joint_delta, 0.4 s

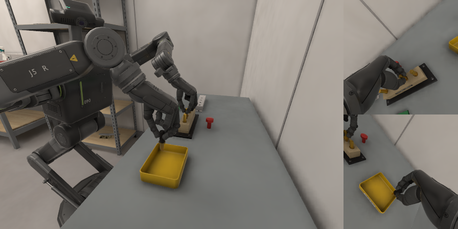R joints 113 54 -82 96 88 -72 19, 572 -232 144, 0 0 -100, 90 43 -1, 4, tips 15 36 124, 23 56 125, 6 55 125, -10 43 56, -22 42 51. L joints 133 24 -115 104 77 -69 88, 550 67 91, 2 0 -100, -99 -10 -2, 3, tips 15 -37 124, 24 -53 126, 6 -57 125, -10 -43 56, -22 -42 51. Torso joints 178. Base. Camera 726 -554 351, -33 85 -40, 93 36 0

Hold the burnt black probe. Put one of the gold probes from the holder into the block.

R500500500500500500500496t500509497i499496499m500494498r500500500l501499501 L489500495506483505513499t500501500i500499500m500499500r500500500l501501500
